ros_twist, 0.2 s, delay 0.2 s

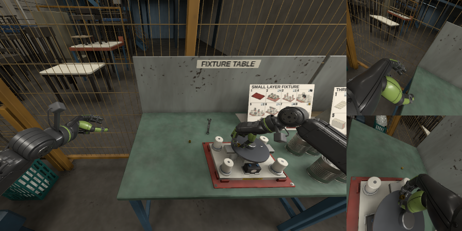R 488 -303 141, 0 -1 -100, 60 80 -1, 9, tips 15 35 124, 24 59 126, 6 60 126, -10 40 66, -22 39 60. L 517 303 233, 54 -61 -57, -74 -67 1, 63, tips 15 -8 124, 24 -86 126, 6 -86 125, -10 -40 66, -21 -39 59. Base. Camera 109 0 584, 80 0 -60, 0 -100 0

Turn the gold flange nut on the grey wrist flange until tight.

right_twist: {linear: {x: 0.001, y: 0.002, z: -0.001}, angular: {x: 0.01, y: 0.01, z: 0.56}}
right_gripper: {position: 0.000}
right_thumb: {thumb_x: 0.003, thumb_y: 0.043, thumb_z: -0.019}
right_index: {index_x: -0.004, index_y: -0.013, index_z: -0.011}
right_middle: {middle_x: 0.000, middle_y: -0.024, middle_z: -0.012}
right_ring: {ring_x: 0.000, ring_y: 0.000, ring_z: -0.013}
right_little: {little_x: 0.004, little_y: 0.000, little_z: -0.010}
left_twist: {linear: {x: 0.004, y: 0.002, z: -0.002}, angular: {x: 0.00, y: 0.00, z: 0.00}}
left_gripper: {position: 0.064}
left_thumb: {thumb_x: 0.000, thumb_y: 0.000, thumb_z: 0.000}
left_index: {index_x: 0.000, index_y: 0.000, index_z: 0.000}
left_middle: {middle_x: 0.000, middle_y: 0.000, middle_z: 0.000}
left_ring: {ring_x: 0.000, ring_y: 0.000, ring_z: 0.000}
left_little: {little_x: 0.000, little_y: 0.000, little_z: 0.000}
cmd_vel: {linear: {x: 0.000, y: 0.000}, angular: {z: 0.00}}
